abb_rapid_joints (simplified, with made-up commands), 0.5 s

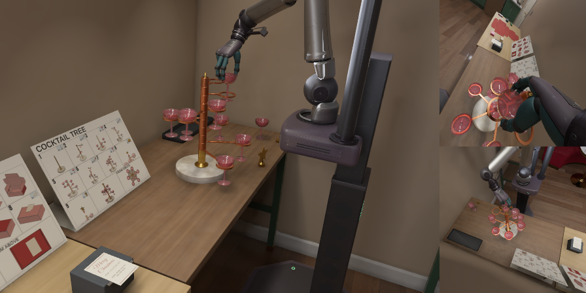R joints -11 13 -40 106 46 78 -116, 425 -38 423, 0 1 -100, 30 95 1, 65, tips 16 7 124, 24 87 125, 6 87 126, -10 43 56, -22 42 51. Torso joints 782. Base. Camera -151 1326 775, 37 -84 -41, -90 -42 6
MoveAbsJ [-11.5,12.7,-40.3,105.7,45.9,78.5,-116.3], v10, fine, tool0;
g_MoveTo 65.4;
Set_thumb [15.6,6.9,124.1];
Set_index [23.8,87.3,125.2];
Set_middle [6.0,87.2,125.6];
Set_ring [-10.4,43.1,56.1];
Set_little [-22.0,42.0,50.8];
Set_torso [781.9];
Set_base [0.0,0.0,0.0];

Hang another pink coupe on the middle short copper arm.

MoveAbsJ [-11.1,13.4,-40.1,106.6,46.5,77.5,-117.6], v10, fine, tool0;
g_MoveTo 50.9;
Set_thumb [15.7,18.5,123.6];
Set_index [23.7,81.1,125.3];
Set_middle [6.1,81.0,125.1];
Set_ring [-10.8,42.6,55.9];
Set_little [-21.6,42.0,50.6];
Set_base [0.0,0.1,0.0];
